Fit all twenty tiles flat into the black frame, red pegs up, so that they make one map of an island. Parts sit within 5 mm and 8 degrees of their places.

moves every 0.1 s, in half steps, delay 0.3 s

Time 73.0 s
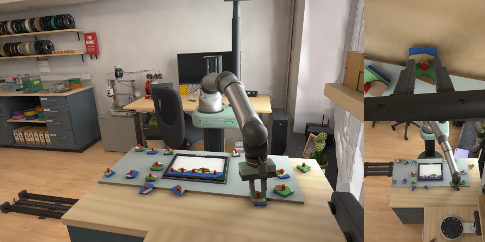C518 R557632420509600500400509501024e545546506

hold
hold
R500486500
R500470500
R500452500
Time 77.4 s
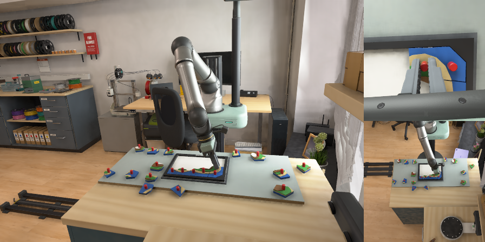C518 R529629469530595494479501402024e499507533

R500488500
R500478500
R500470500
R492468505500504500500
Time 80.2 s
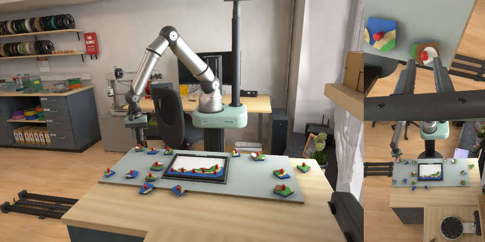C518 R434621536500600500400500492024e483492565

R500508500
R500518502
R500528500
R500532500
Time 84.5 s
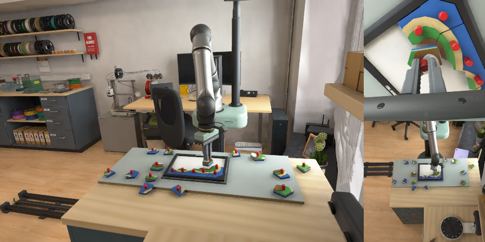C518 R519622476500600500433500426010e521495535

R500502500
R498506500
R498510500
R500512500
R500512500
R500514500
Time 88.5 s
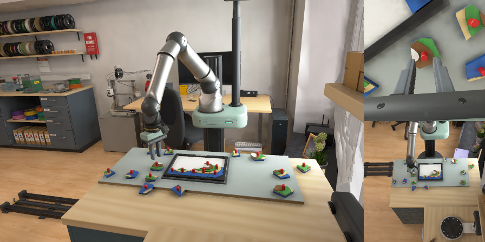C518 R463621485500600500432500427024e493500543

R500520500
R500528500
R498530500
R500526500
R500520500
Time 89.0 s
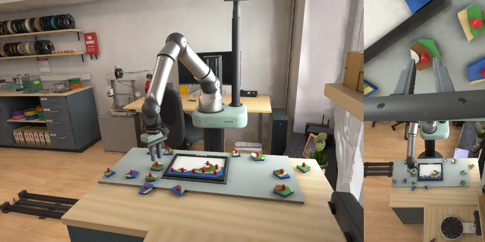C518 R463625485500600500432501427024e492502542

R500510500
R500504500
R500502500
R500502500500500500476
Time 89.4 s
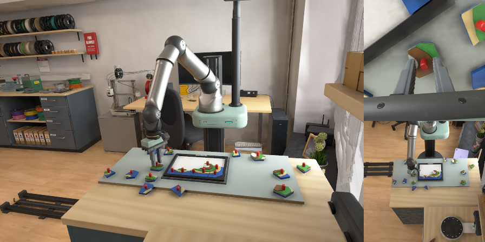C518 R462630485500600500432500427024e491505540

hold
hold
hold
hold
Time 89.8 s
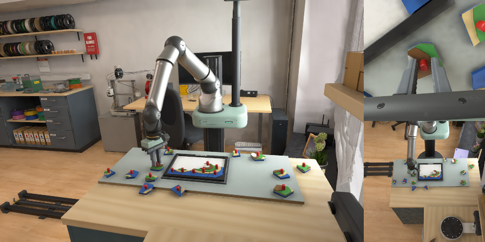C518 R462630485500600500432500427010e491505540

hold
R500486500
R502470500
R508456499500504500500
R516448497500512500500
R538452495500526500500
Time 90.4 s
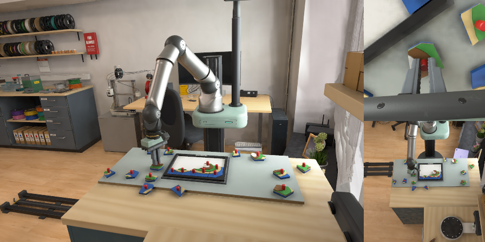C518 R463627485500600500432500427010e491503541

R565464491500542500500
R593482485500562500500
R614496481500576500500
R622504481502582500500
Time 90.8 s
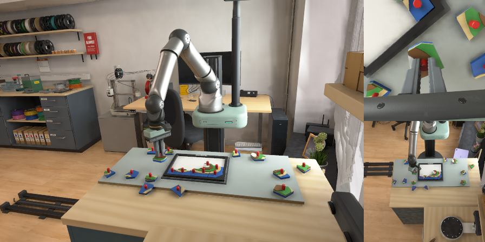C518 R471617484500600500419500442010e500496543

R618510483502580500500
R600516484500568500500
R577520488500552500500
R549520494500534498500
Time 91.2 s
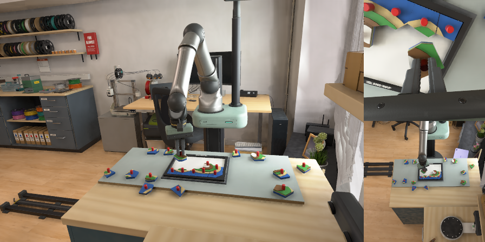C518 R497617480500600500400500497010e518493538

R524514496500518498500
R508506499
hold
R500500500
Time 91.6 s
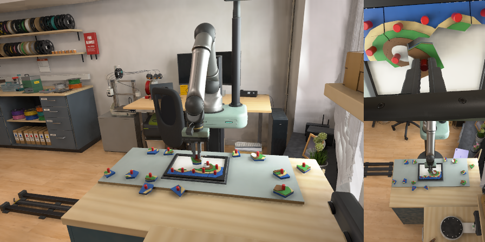C518 R509621479500600500403500526010e526494534

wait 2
R500502500
R498506500
R498510500
R500514500
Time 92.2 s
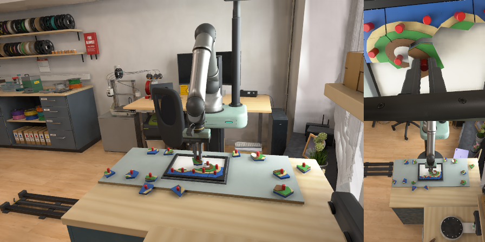C518 R509622478500600500403500526010e526494534

R502516500
R500514500
R500514500
R500516500
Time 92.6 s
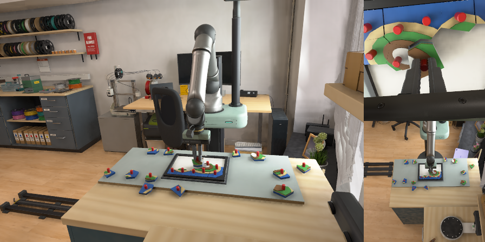C518 R509624478500600500403500526010e526496533

R502512498
R502508498
R502506498
hold
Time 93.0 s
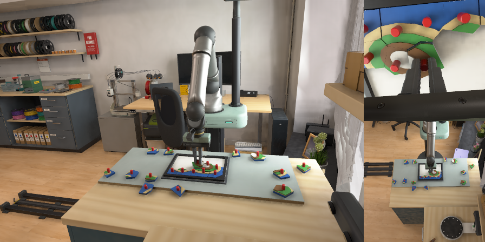C518 R509628478500600501403500526010e526498531

hold
hold
R500502500500500500515
R500502500500500500513
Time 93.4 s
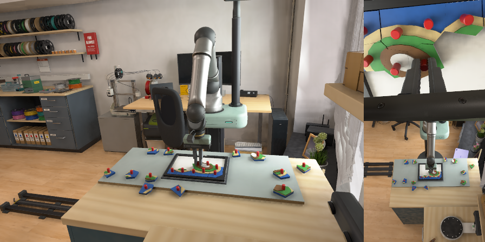C518 R509628478500600500403500526010e526498530

hold
hold
R500494500
R500488500
R500480502
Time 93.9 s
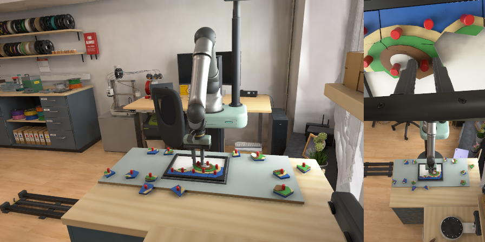C518 R509629478500600500403500526023e526498530

R500472500
R510470503500496500500
R528476506500492500500
R555484512500488500500
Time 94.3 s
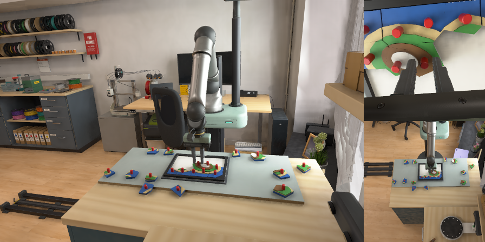C518 R509625478500600500403500526023e526496533

R585494519500482500500
R608500524500478500500
R626500530500474500500
R634500530500470500500
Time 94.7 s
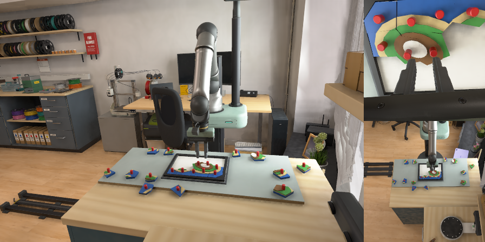C518 R518621480500600500402500519023e532491536

R638500533500470500500
R634500532500470500500
R630500530500472500500
R616500527500476500500
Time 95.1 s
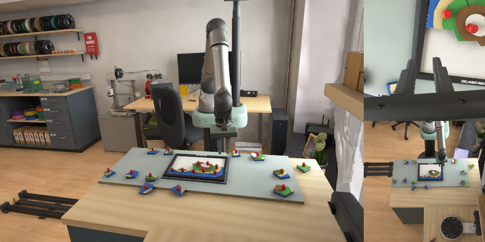C518 R546621487500600500400500498023e545488540

R595500521500480500500
R565500515500486500500
R535502509500492500500
R516500503500496498500
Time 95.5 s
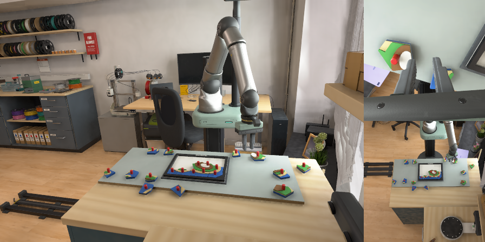C518 R572621493500600500402500478023e557488543

hold
hold
hold
R500510500
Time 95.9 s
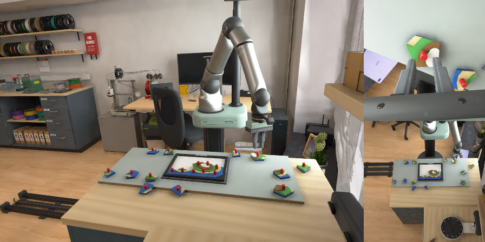C518 R580621495500600500404500473023e559488544

R500520500
R500528500
R498530500
R498526500
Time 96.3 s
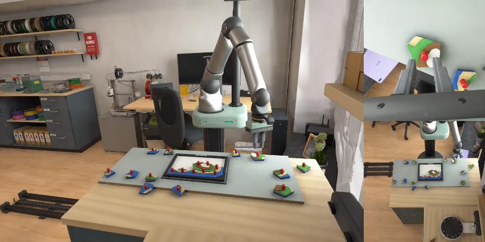C518 R579622495500600500404500473023e560489542

R500518500
R500512500
hold
hold
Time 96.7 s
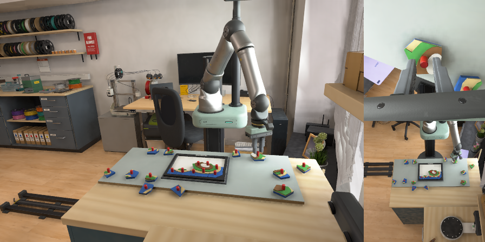C518 R579628495500600500404500473023e561493539

R500500500500500500477
hold
hold
hold
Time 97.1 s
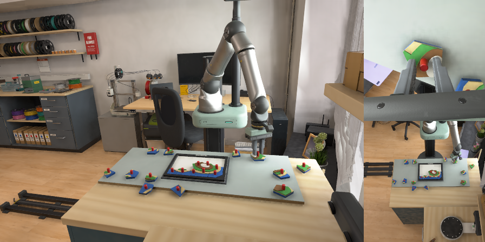C518 R579629495500600500404500473023e561493539

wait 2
R500486500
R500472500
R494456500
R484448497502502500500
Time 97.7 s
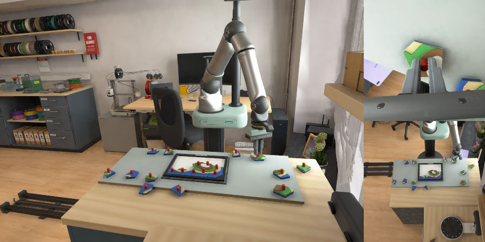C518 R579629495500600500404500473010e561492539

R460454493502506500500e478474526
R435466487500510500500
R407482481500512500500
R383494477500516500500
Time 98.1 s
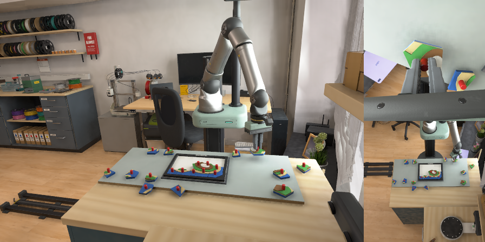C518 R577619494500600500403500474010e557487545

R373500476500518500500
R369500476500518502500
R368500474500518502500
R368500474500518500500
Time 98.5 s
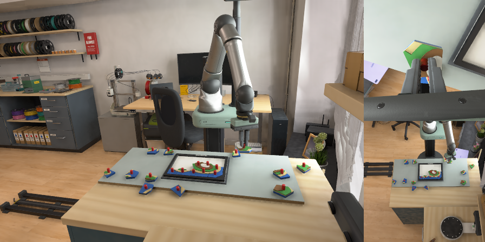C518 R555616490501600500401501484010e546485544

R367500476500516500500
R371500476498516502500
R383506477498516502500
R397514480500514500500
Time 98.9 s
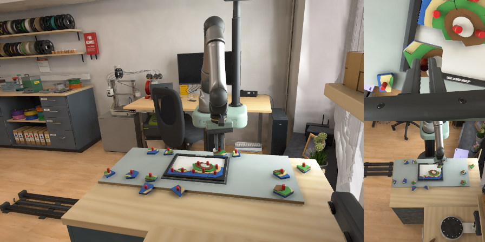C518 R526616484500600500400500498010e532488541

R423522486500512500500
R449524490
R476522494500502502500
R492518497500502500500
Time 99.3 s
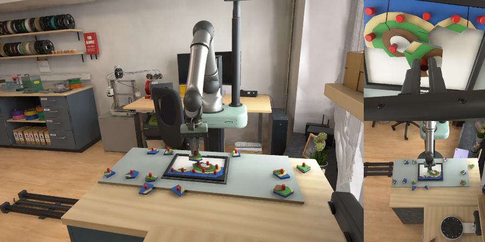C518 R501618479500600500400500509010e521493536

hold
hold
hold
R502504500
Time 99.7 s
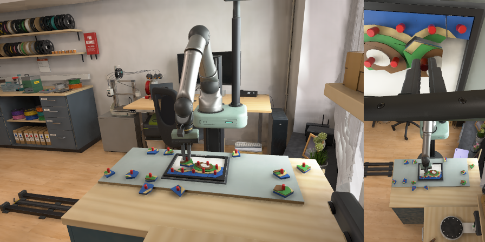C518 R496622478500600500401500511010e519496534

R500506500
R500512500
R500514500
R500516500
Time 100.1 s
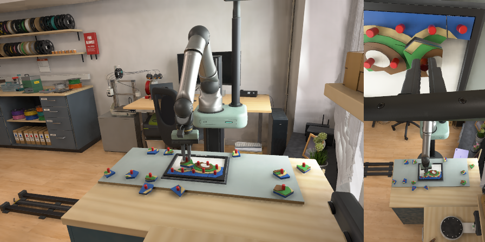C518 R497623478500600500401500511010e519496534

R500516500
R500514498
R502508496
R502504498
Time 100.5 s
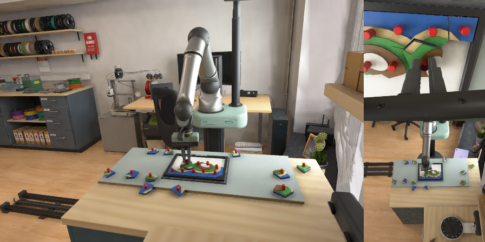C518 R497626478500600500401500511010e518498532

R500502500
R498502500
hold
hold
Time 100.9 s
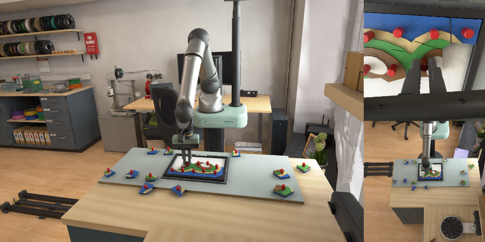C518 R497628478500600500401500511010e518499531

R500502500500500500515
R500502500500500500513
hold
hold
R500498500
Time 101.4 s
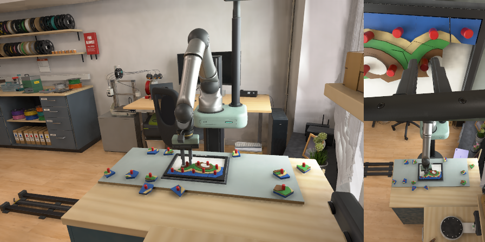C518 R497628478500600500401500511024e518499531

R500494500
R500486500
R500480500
R504478500
R518480495500496500500
